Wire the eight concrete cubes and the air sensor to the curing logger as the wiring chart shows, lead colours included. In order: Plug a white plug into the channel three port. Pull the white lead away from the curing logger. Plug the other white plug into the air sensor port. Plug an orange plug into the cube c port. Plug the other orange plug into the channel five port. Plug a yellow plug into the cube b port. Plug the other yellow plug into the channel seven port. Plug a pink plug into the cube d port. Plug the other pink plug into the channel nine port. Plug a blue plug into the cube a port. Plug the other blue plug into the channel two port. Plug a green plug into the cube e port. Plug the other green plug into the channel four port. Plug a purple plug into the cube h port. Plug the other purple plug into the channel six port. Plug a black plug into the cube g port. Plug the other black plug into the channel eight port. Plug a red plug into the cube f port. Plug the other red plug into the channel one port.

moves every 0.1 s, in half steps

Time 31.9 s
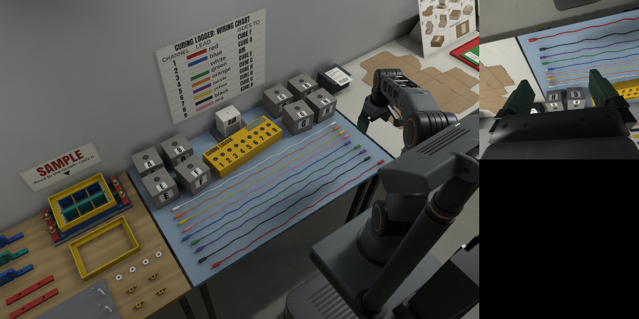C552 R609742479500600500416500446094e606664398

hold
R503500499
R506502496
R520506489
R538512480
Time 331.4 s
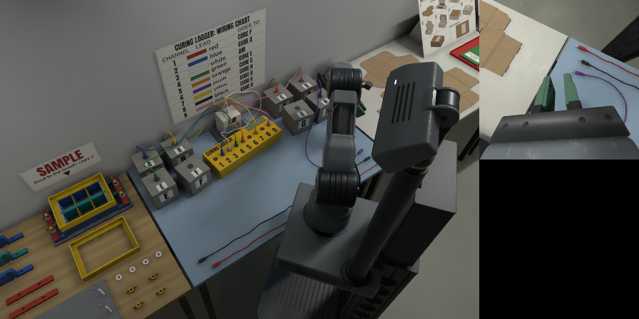C552 R617772523565567465464488408019e574689472

R515502476495478472500
R515500476495476472500
R512502479497472472500
R512504479498470475500
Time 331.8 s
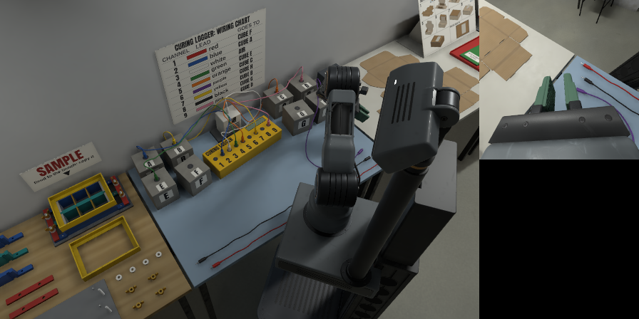C552 R620773518583552478480491402019e572686471

R511504481500470480500
R509506480499468482500
R507508481500466485500
R504508482501466487500
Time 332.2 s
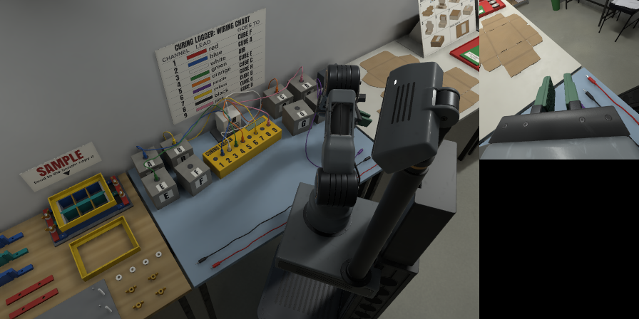C552 R621774514591541499502492400019e571683469

R503510484502466492500
R502512486501464494500
R500514485501464498500
R499516484502464501500
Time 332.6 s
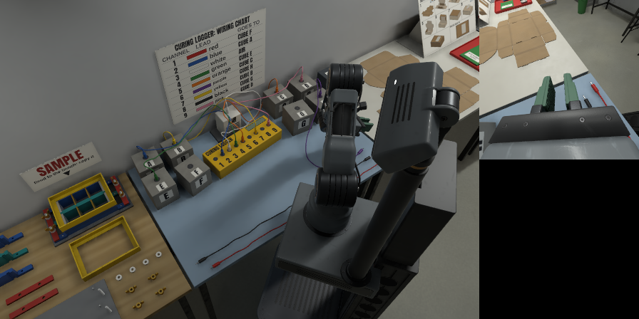C552 R622777511590538523528493404019e572680466

R497518483501462503500
R495520482499462506500
R493520481498464510500
R492520483499466513500
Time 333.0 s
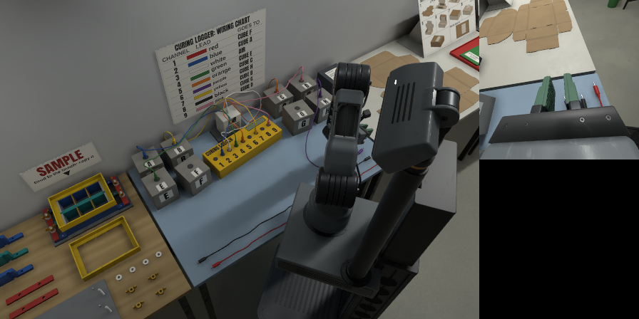C552 R620781507578542546552495415019e576678464

R492524483499468513500
R492530483499470513500
R492538488498476510500
R493544490498484508500
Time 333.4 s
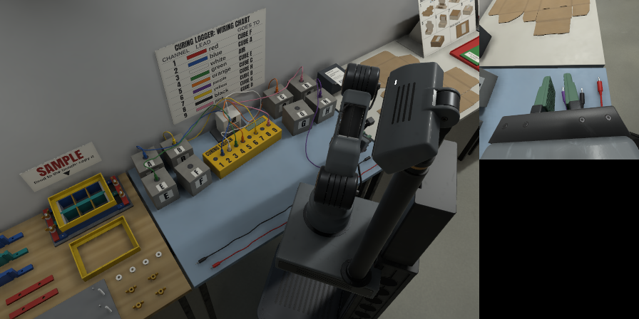C552 R619788504564549559568499427019e582679463

R496550494500492504500
R499552497499496502500
R500546500
R500534500
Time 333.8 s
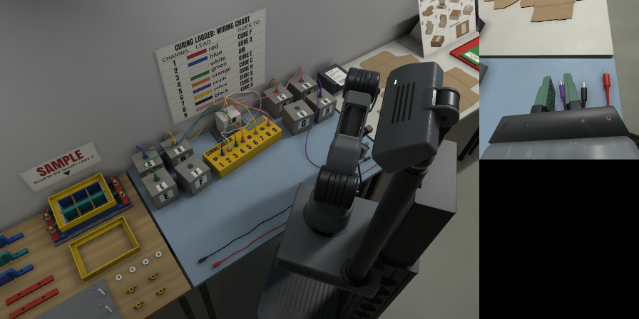C552 R618798503562550561570499429019e586688469

R498522499
R500510500
R500504500
hold
hold
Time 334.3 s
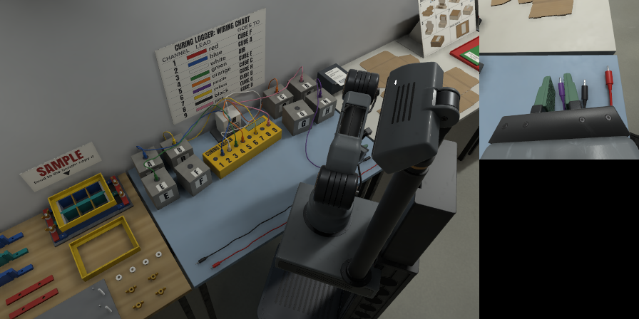C552 R618800503562550561570499429019e586691470

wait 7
R500504500
R500510500
R498516499
R499518497
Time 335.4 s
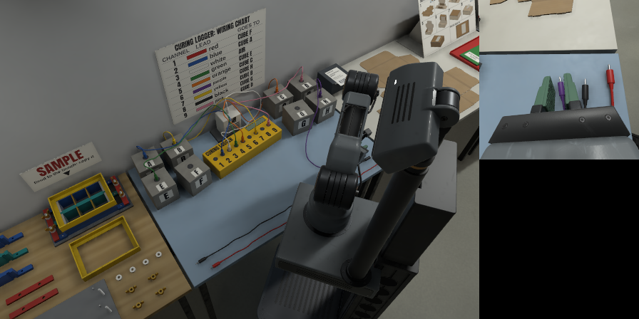C552 R618802503562550561570500429019e587693471

R499516497
R500512500
R500510500
R500506500
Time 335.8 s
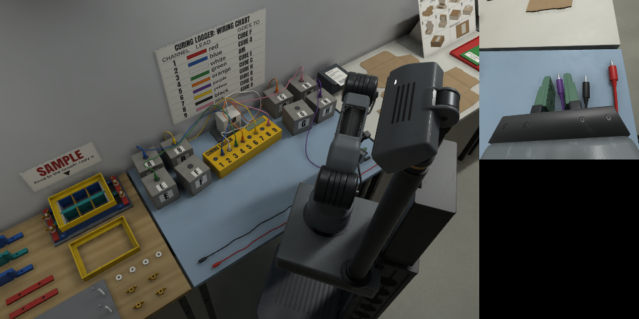C552 R618805503562550561570499429019e587695473

hold
hold
R500500500500500500481
hold
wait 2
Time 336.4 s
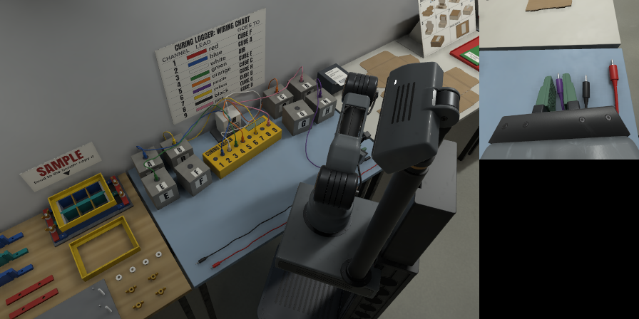C552 R618805503562550561570500429012e587696473

hold
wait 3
R500498500
R500492500
R500480500
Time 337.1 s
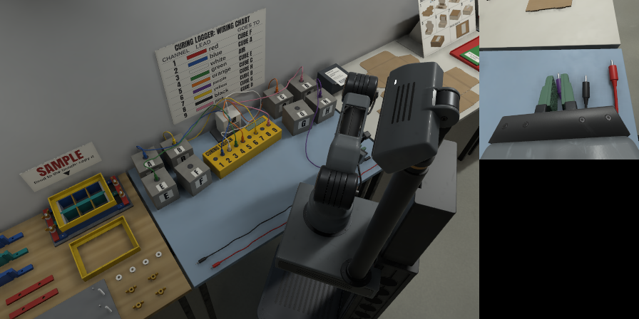C552 R618805503562550561570499429011e587695473

R499468502
R501450503
R500434504501502498500
R502420510501508498500
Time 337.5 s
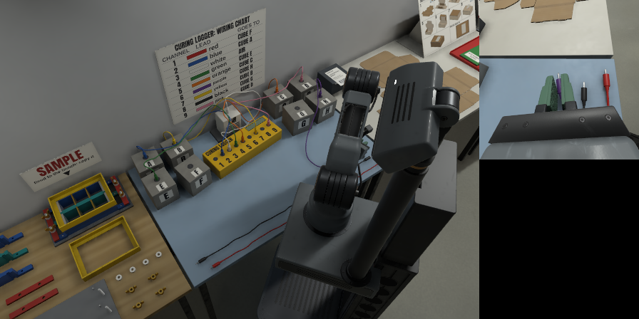C552 R618795503563549560570499428011e585686467

R502414514502512496500
R502410514503518497500
R504410511506526501500
R503416508509530504500
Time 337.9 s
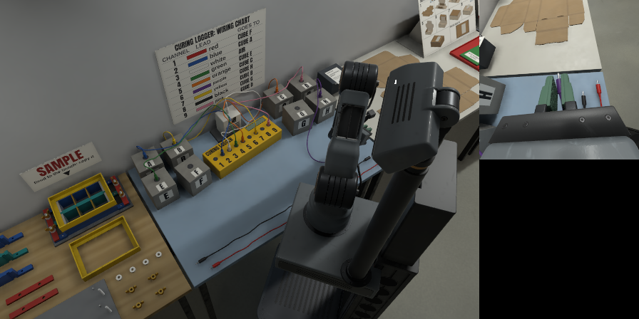C552 R619776506570547553560501420011e577671456

R503424503510532507500
R502438496511532509500
R501448494515532511500
R498456495516530514500
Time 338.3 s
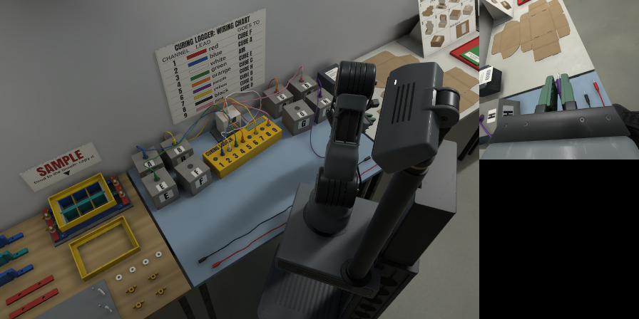C552 R619762506578548540539512409011e572664446

R494462493515530516500
R491466491514528517500
R488470492513528519500
R485476493514528522500
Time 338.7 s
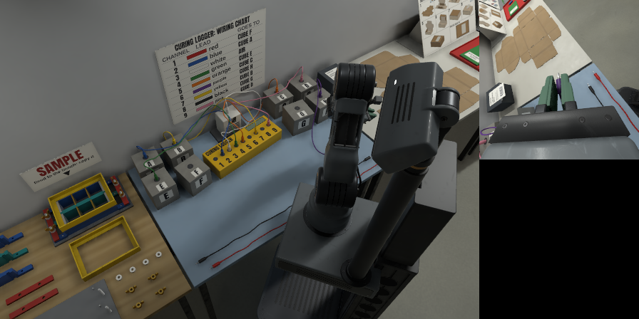C552 R617755504579554529517525405011e569660440

R485478495514526522500
R482478496514526522500
R479480497514524522500
R476482500516524523500
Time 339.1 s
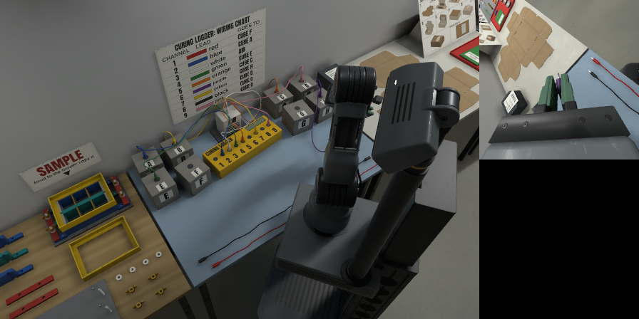C552 R614751503574564521494537407011e568658434

R473484501515524525500
R471484500515522525500
R471484502515522525500
R467484505514522526500
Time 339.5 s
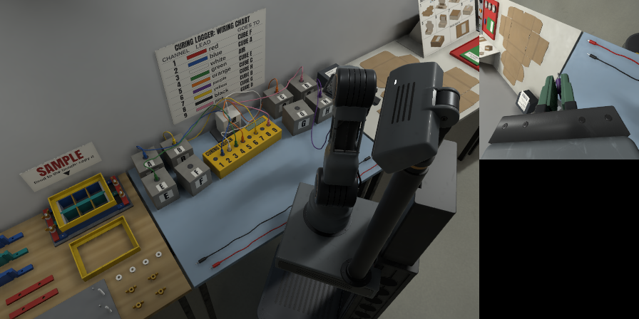C552 R608747503565574517472544415011e567656430

R465482508514522526500
R464484507516520527500
R463484509515518529500
R462482511515518529500
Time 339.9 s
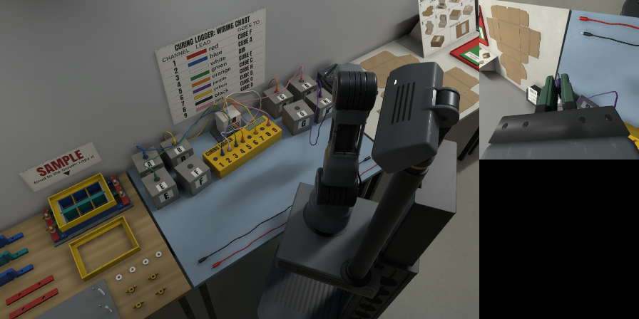C552 R600744505552584518451546426011e566655426

R461480513513518528500
R458478514513518528500
R458476516515516529500
R457474518514516531500
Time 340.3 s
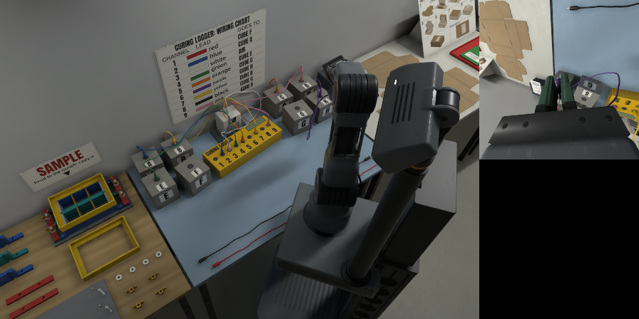C552 R591739508536591521433541438011e565654423

R457474518514516531500
R454472519514516531500
R453470520514514531500
R453464520514512531500
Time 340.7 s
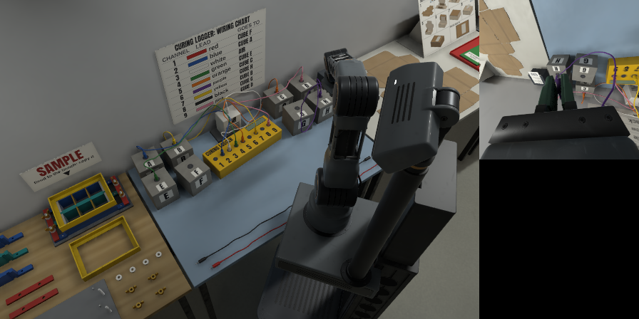C552 R582733512518594528419530450011e565654420

R455462521514512531500
R453458520514512533500
R452456522515512533500
R451454521514510533500
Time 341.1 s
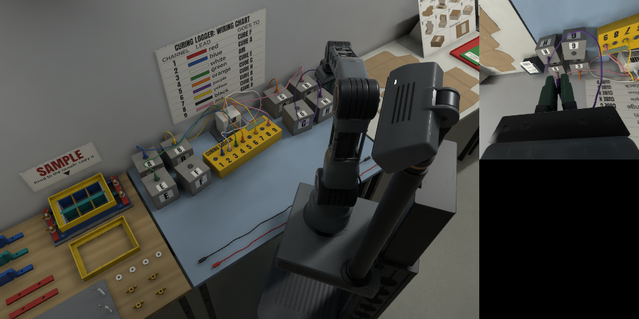C552 R572724517499593538409515461011e565653417

R449454521513508530500
R442456522511502525500
R434456525509494519500
R423458524505486513500
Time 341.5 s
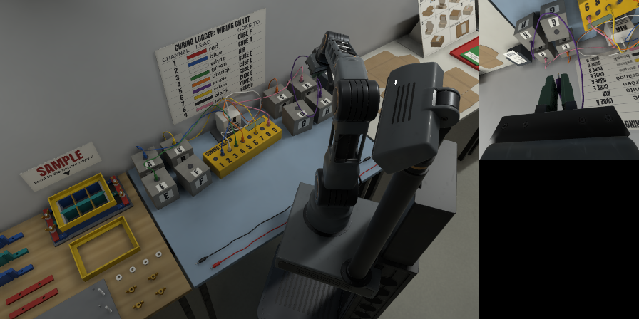C552 R560715521484588545407501463011e564653416

R412460524503478508500
R406462523500474504500
R404464522499470502500
R405468520500470500500
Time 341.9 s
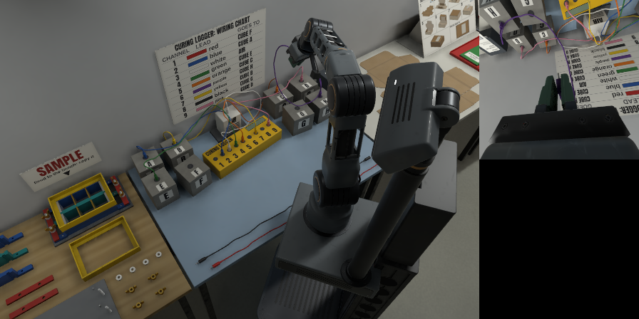C552 R540707527473587541415498447011e562654422

R404474518502472501500
R402490512502474501500
R404506509499476502500
R404526502499478502500
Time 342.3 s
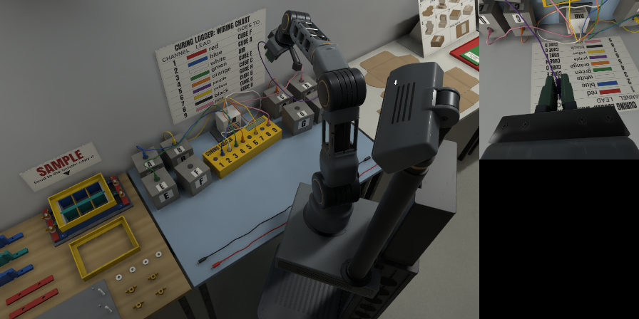C552 R520704530465587535427499432011e558656430

R412540499502482501500
R429554492502486501500
R448566485500488500500
R467580476500492500500
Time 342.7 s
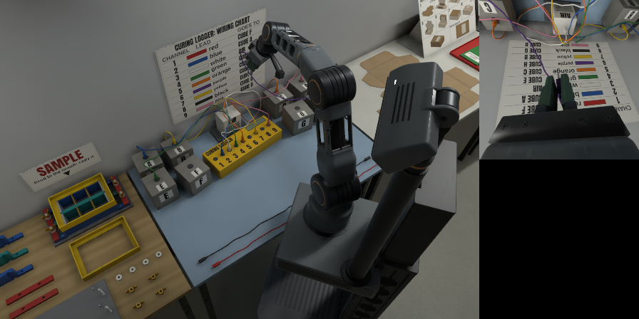C552 R504715528461587531435499424011e553658434

R483590470500494500500
R494596464499496502500
R500596462500496500500
R502598466
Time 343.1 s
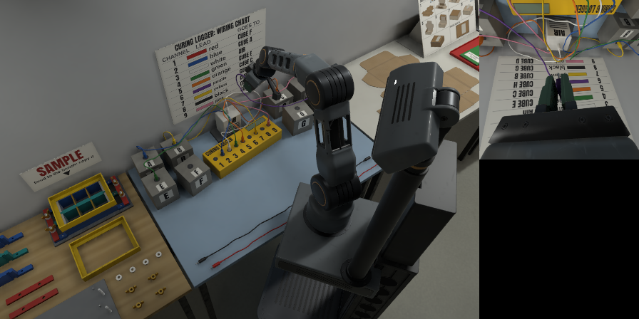C552 R502735521460587530438498422011e552658434

R503600469500498500500
R505602474
R507600479
R507600485
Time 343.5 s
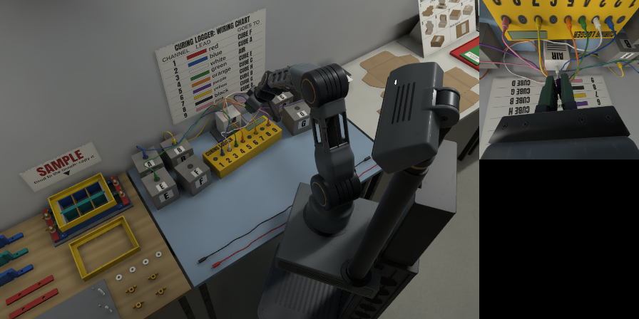C552 R503756516460587530439498421011e550661439

R507600490
R505592494
R502582496
R501568498
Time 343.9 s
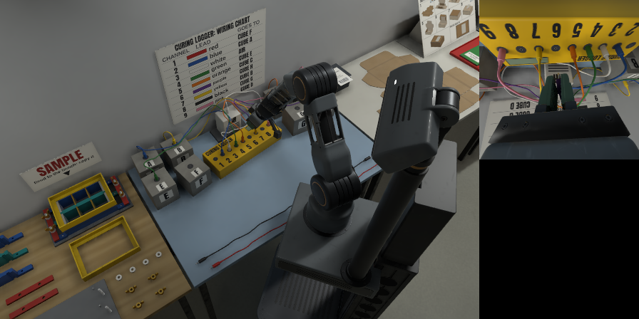C552 R504776514460587530438498421011e545667449

R503552499
R502536501
R500524500
R500514500
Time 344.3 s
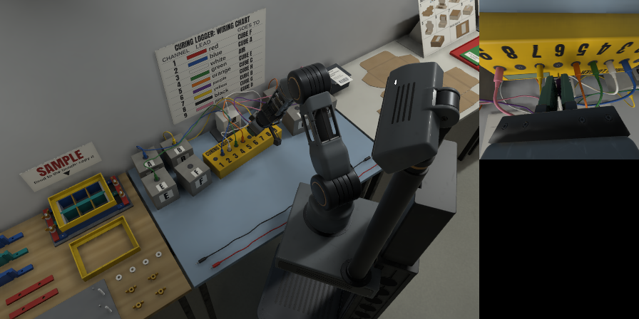C552 R504784514460587530438498421011e543672454

R498506499
hold
hold
hold
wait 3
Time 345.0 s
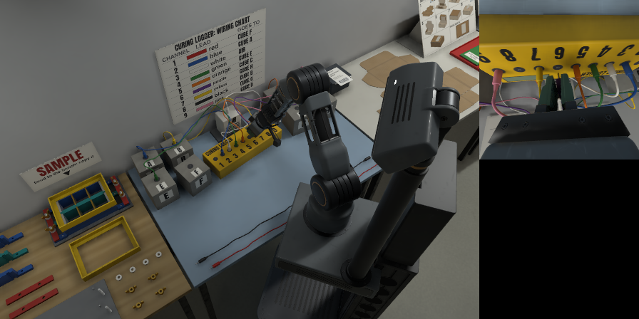C552 R504785514460587530438498421011e543672455

R502500501
hold
hold
hold
R498504499
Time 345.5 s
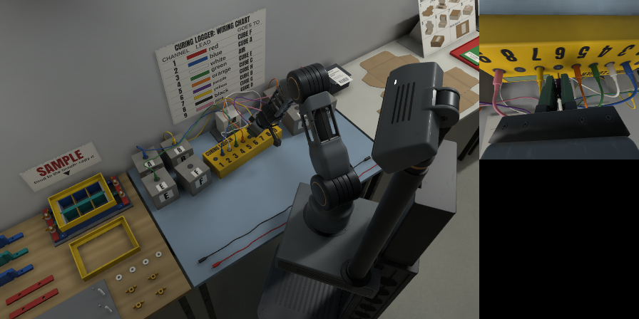C552 R504785514460587530438498421011e543672455

R497508501497500501500
R499510502
R499510502
R500510500
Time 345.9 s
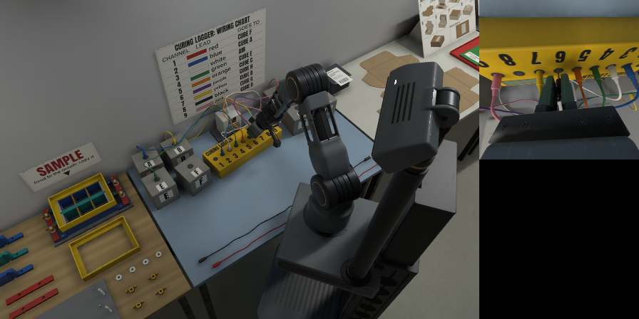C552 R504787514459587529439497421011e543674456

R500512500
R500512500
R500510500
R500510500
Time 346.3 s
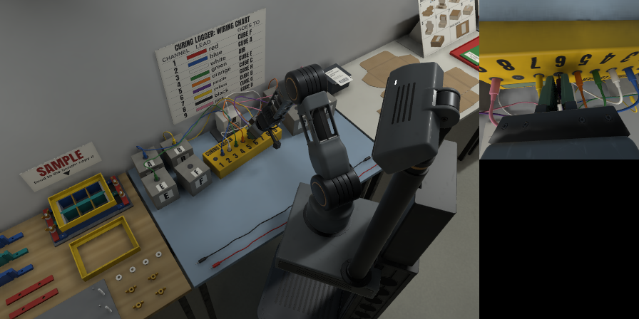C552 R504789514459587529439497421011e542675457

hold
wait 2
R500502500
R500504500
R500508500
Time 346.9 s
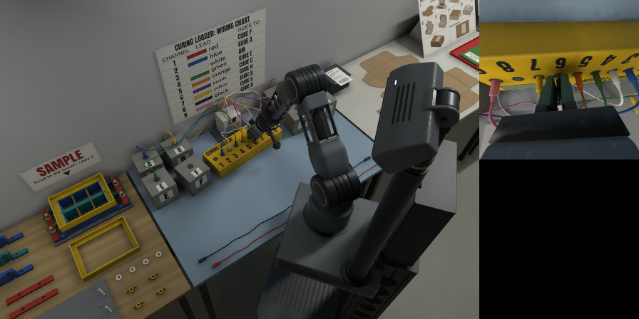C552 R504790514459587529439497421011e542675458

R502510501
R502512501
R502516501
R500518500
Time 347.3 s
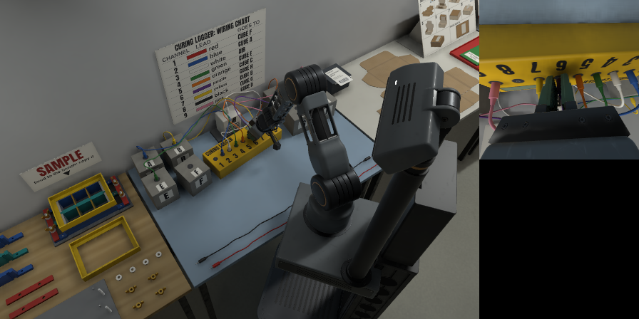C552 R504791514458586529439497421011e542676459

R500520500
hold
R500514500
hold
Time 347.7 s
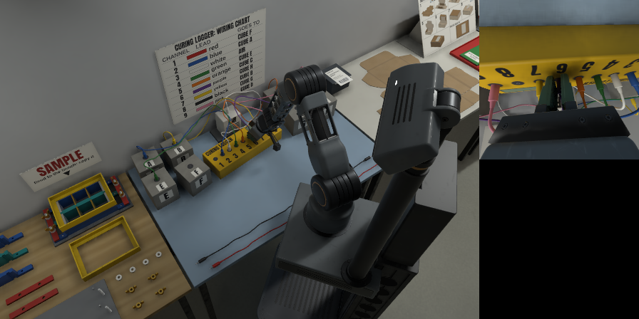C552 R504792514458586529439497421011e542677459

hold
R500510500
R500506500
R500502500
R500500500
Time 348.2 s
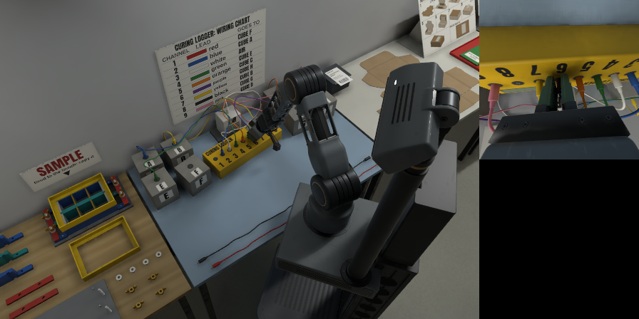C552 R504792514459586529439497421011e542677459

R500498500
R500496500
hold
hold
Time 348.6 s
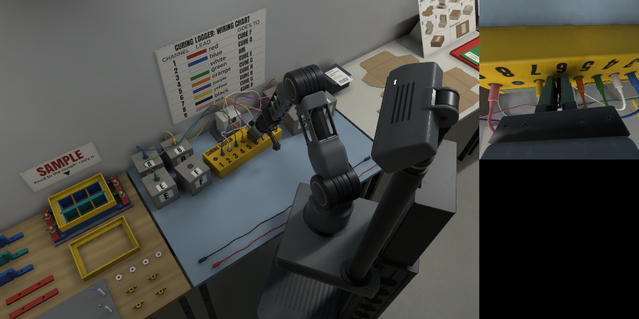C552 R504792514460587529438497421011e542676459

R500494500
hold
hold
R500496500
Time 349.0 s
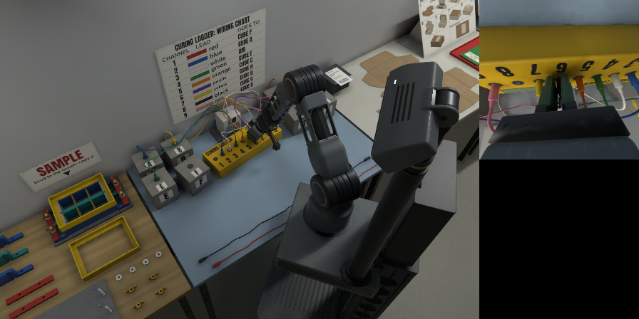C552 R504792514460587528438497421011e541676459

R500498500499500502514
R500498500499500502507
hold
hold
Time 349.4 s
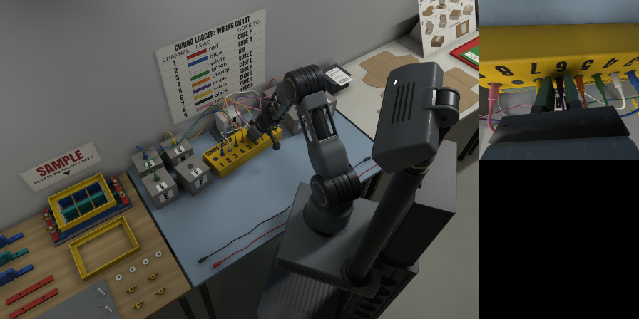C552 R503791514459587528438497421018e542676459

hold
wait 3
R503500499
R503496499
R505486498
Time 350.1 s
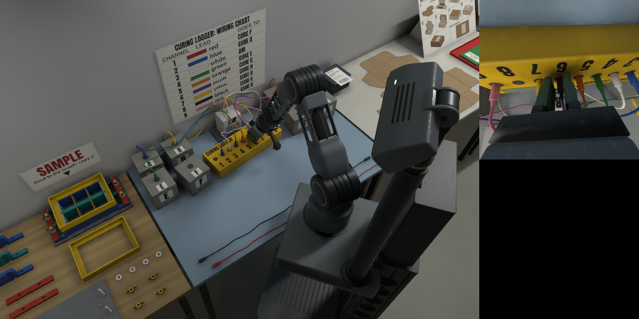C552 R504791514459587528438497421018e542676459

R510478493
R517466488
R524456480
R535450472
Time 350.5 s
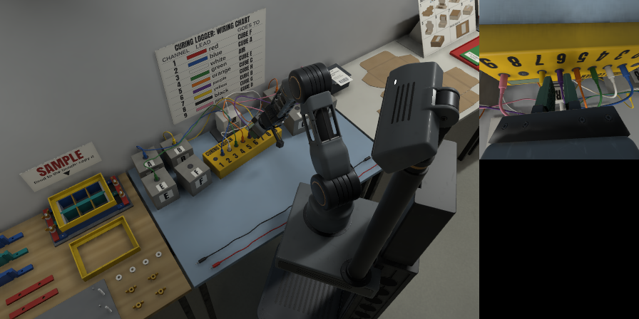C552 R507784512459587528438497421018e545671454

R539450463499502502500
R527454455493504506500
R505462450489506510500
R474474446484510515500
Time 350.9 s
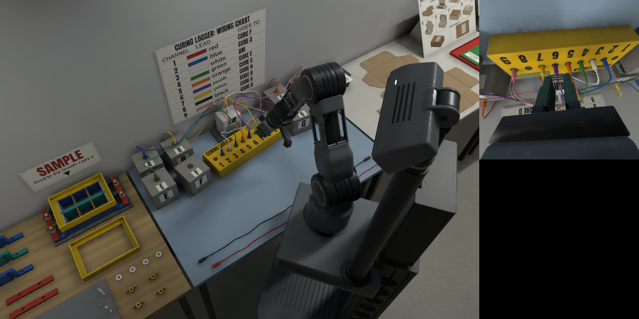C552 R512775503456586526437491423018e551663443

R449484444478514519500
R435490444476516520500
R432492442473516521504
R433492441473516521500
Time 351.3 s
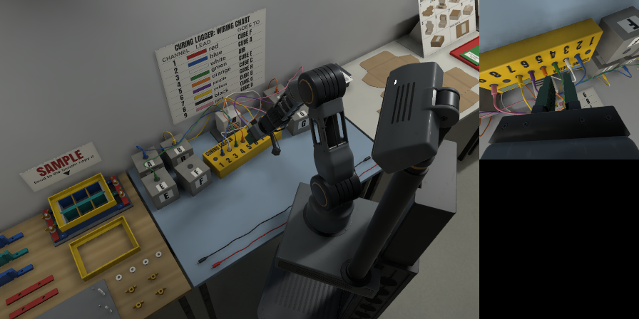C552 R500772491447583518431470434018e548661439

R433492439472516518500
R438492439470516517500
R441494438468514516503
R444496435469514514497
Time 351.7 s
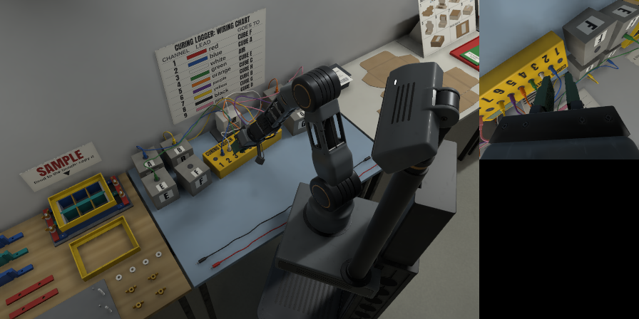C552 R487770478438578507429449451022e544661436

R445496433467514514500
R449496433468514512500
R453496434466514511500
R456498433467514509500
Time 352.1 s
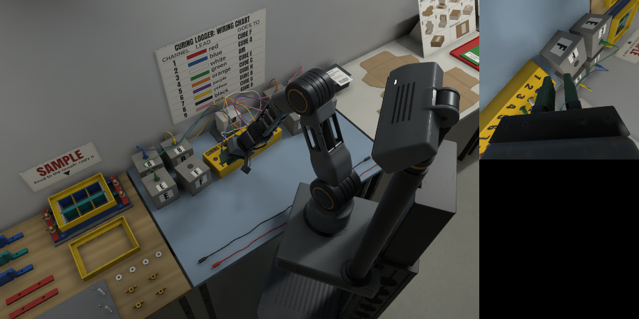C552 R476770464432573497430434472019e540661433

R458498434465514508500
R462500434466514507500
R465500433464512506500
R468502430465512504500
